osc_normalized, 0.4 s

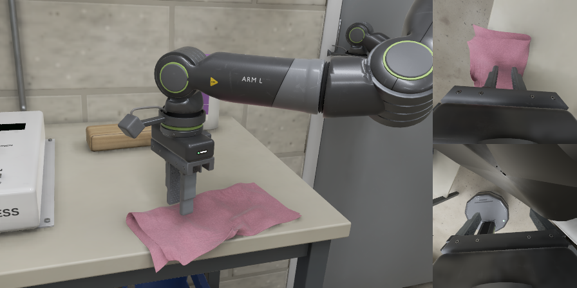R 325 -234 855, 0 0 -100, 0 -100 0, 110. L 439 562 861, 0 0 -100, 88 -47 0, 29. Camera 129 1100 1207, 40 -84 -37, -89 -44 6

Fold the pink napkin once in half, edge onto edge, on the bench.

[0.000, 0.000, 0.000, 0.000, 0.000, 0.000, -1.00, -0.063, -0.130, -0.156, 0.005, -0.002, -0.011, 0.47]
